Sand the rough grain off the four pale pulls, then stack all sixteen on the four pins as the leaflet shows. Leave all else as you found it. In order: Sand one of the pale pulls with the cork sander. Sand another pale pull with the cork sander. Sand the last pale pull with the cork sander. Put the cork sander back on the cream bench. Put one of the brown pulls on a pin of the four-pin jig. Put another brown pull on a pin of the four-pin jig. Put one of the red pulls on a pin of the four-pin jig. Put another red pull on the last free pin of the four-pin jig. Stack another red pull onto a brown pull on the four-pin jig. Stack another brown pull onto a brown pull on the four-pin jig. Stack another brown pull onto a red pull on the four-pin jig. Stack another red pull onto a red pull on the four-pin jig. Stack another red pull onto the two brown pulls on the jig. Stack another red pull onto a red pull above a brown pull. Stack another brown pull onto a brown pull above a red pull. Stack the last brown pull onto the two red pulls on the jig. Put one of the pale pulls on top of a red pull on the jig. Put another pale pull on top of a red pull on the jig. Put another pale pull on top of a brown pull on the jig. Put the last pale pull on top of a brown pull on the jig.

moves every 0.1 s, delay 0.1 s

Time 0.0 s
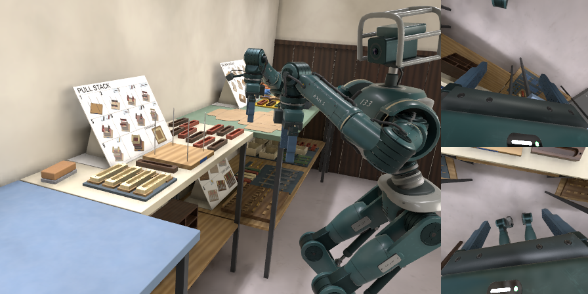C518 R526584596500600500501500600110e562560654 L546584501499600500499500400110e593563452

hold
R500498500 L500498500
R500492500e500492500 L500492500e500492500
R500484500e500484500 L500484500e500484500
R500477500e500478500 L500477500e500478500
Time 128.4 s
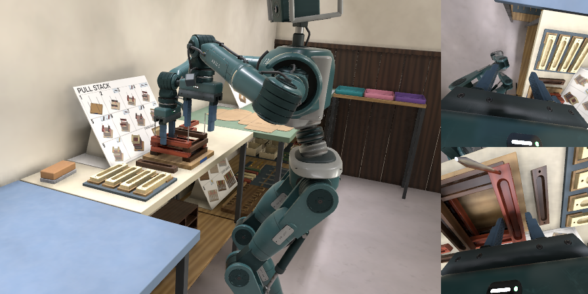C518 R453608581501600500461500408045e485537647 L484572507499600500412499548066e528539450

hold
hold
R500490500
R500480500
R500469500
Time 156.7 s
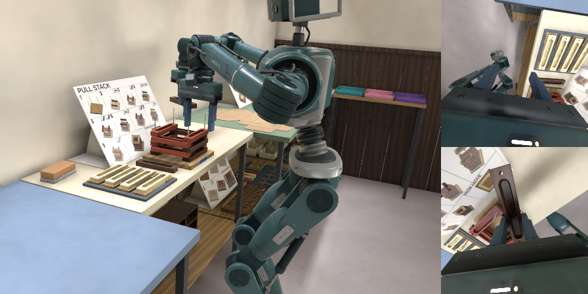C518 R464580624500600500575500566029e505523688 L484572507499600500412499548066e528539450

R504489469500481499500
R502493470500481500500
R502497473500482500500
R501500477499483500500
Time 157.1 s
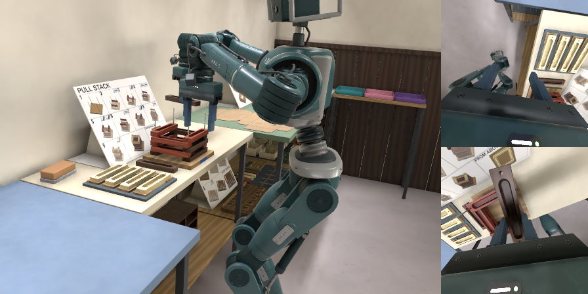C518 R466576611500600500554500584029e499521679 L484572507499600500412499548066e528539450

R501502483499487500500
R500503488500492500500
R500501494500496500500
R500500498
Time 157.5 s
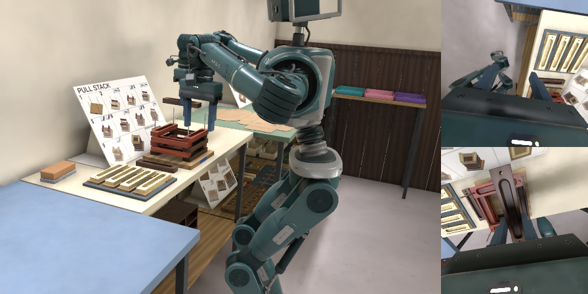C518 R466576604500600500539500592029e495521674 L484572507499600500412499548066e528539450

hold
hold
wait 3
R509501507
R517503514
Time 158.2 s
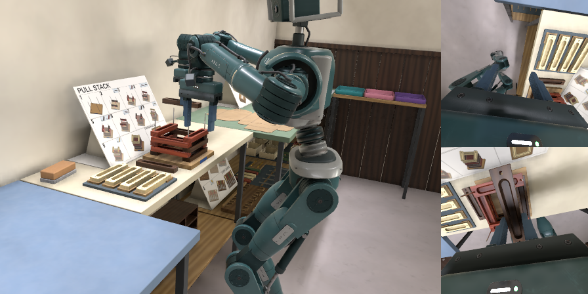C518 R466576604500600500538500592029e495521673 L484572507499600500412499548066e528539450

R517505515
R513507511
R507508505
R502508502
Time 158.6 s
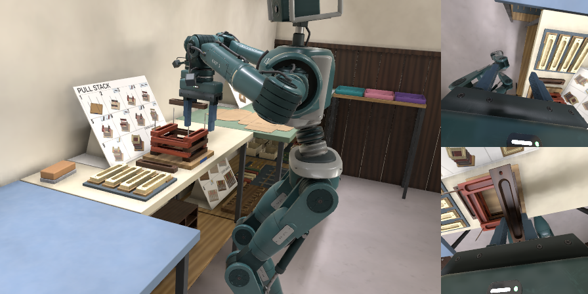C518 R472578609500600499538500592029e498522680 L484572507499600500412499548066e528539450

R500509500
R500510500
R500514500
R500518500
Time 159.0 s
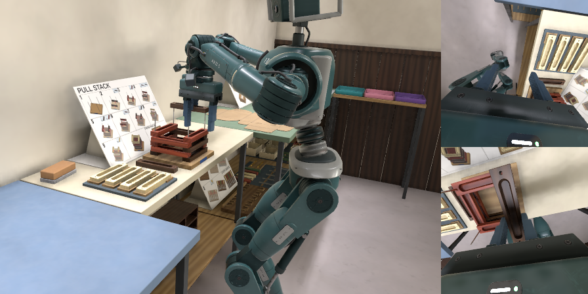C518 R473582610501600500538500592029e498524680 L484572507499600500412499548066e528539450

R500524500e498509500
R499527500e497510498
R499524500e498509500
R499519500
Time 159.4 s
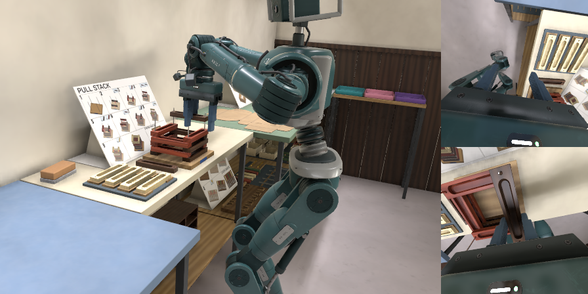C518 R473591610501600500538500592029e497528680 L484572507499600500412499548066e528539450

R499513500
R499509500500500500515
hold
hold
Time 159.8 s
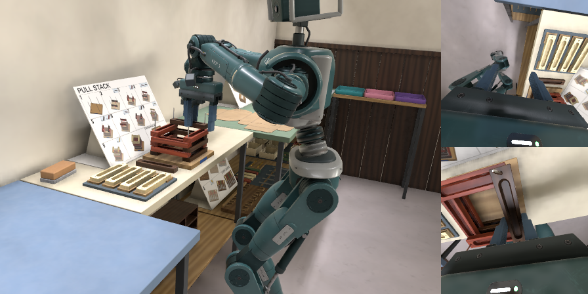C518 R473598610501600500538500592030e497531680 L484572507499600500412499548066e528539450

hold
hold
hold
R501491500 L496505506500505500479
